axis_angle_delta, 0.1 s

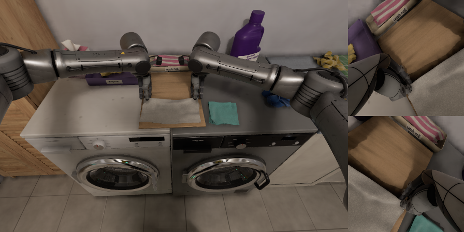R 688 -95 46, -45 -1 -89, 89 1 -45, 0, tips 19 50 132, 26 62 136, 6 60 134, -11 56 131. L 686 120 45, -44 -1 -90, -90 0 44, 0, tips 18 -48 132, 25 -61 135, 6 -60 135, -11 -57 131. Base. Head 0 49. Camera 136 0 553, 65 0 -76, 0 -100 0

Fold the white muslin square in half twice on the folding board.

right position: 1.9 0.1 -0.3; rotation: -0.01 1.00 0.00 1.1; thumb: 0.1 1.4 -0.6; index: -0.3 -1.1 -0.4; middle: 0.0 -0.3 -0.1; ring: 0.0 0.1 0.0
left position: 1.9 0.1 -0.3; rotation: -0.01 1.00 0.00 1.1; thumb: 0.1 -1.4 -0.6; index: -0.2 1.0 -0.4; middle: 0.0 0.5 -0.2
base: 0.0 0.0 0.0
